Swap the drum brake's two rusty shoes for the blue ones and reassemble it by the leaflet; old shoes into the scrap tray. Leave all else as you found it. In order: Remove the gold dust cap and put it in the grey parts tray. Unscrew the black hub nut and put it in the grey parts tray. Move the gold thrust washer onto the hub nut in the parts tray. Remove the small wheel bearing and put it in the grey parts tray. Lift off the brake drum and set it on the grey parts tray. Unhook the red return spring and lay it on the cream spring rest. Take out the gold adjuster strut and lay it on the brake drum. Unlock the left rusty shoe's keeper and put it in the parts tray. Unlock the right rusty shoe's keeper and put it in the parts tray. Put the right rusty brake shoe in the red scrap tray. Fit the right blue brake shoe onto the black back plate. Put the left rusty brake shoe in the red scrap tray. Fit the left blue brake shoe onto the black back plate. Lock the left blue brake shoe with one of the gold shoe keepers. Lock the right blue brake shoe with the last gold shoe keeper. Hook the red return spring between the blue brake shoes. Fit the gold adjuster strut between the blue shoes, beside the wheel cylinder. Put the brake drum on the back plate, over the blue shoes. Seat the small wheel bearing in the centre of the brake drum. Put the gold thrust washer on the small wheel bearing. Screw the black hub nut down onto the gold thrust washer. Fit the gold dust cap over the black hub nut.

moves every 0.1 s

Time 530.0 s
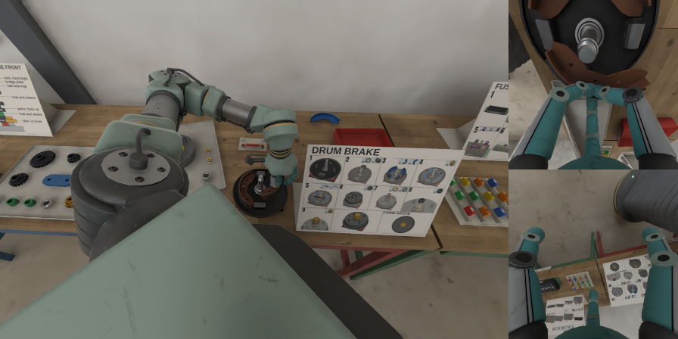C554 R628553214500600500433500575142t500418647i571541647m429541647e599499149 L520639341512599500456506590000t500507642i505502641m490492645e446572362 E548554

L498487503t500485491i479508484m526518478
L498487502t500482488i476509480m529520474
Lt500480485i474511476m532521470
Lt500480486
L499497500
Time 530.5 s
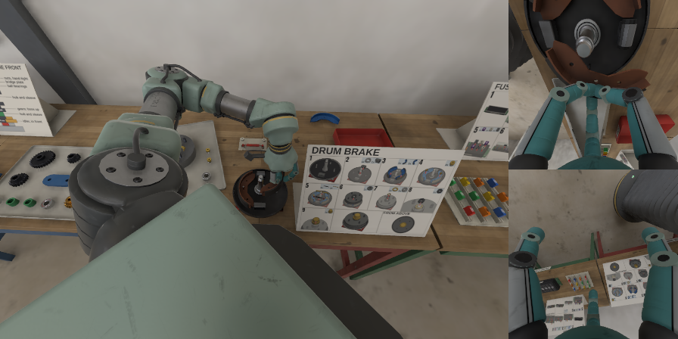C554 R628554214500600500433500575142t500418647i571541647m429541647e599499149 L519635341512599499456506590000t500507642i505502641m491492645e445570362 E548554

L499498500m531521471
hold
hold
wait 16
L499493502500493500500
L500489504500485500500
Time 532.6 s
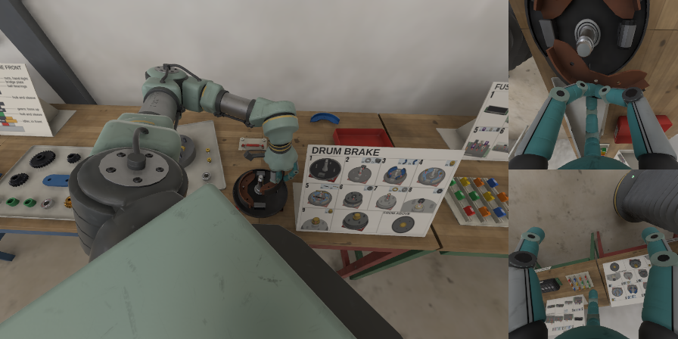C554 R628553214500600500433500575142t500418647i571541647m429541647e599499149 L519634342512599500452506588000t500507642i505502641m491492645e445570362 E548554

L500485507500479500500
L500484509500477500500
L500484515500477500500
L500484521500478500500
L500486525500479500500
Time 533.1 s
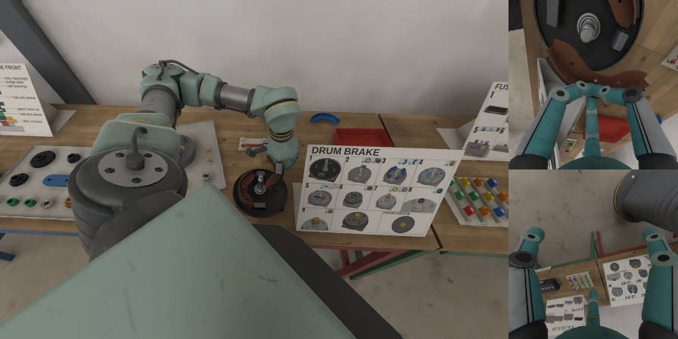C554 R628553214500600500433500575142t500418647i571541647m429541647e599499149 L520628349512599504426506567000t500507642i505502641m491492645e445568363 E548554

L502489528500481500500
L504493531500483500500
L507495533500485500500
L510497536501487500500
L513498538501489500500
